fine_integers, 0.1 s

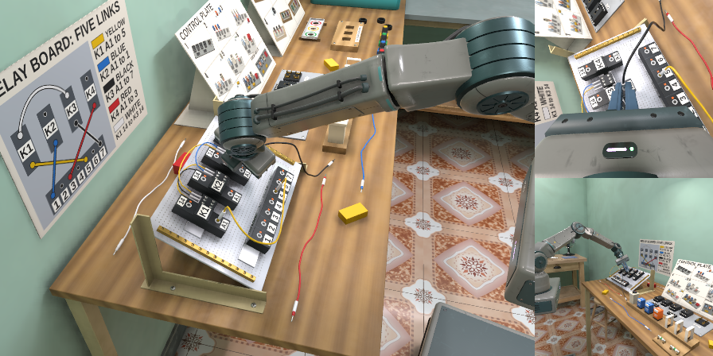R 683 199 143, 31 -55 -78, -88 14 -44, 5. Base. Camera 298 831 708, 36 -68 -64, -88 -47 -1
68297,19941,14324,17332,-23025,10042,470,0,0,0

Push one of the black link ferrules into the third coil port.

68292,19935,14342,17331,-23024,10040,0,2,-1,5
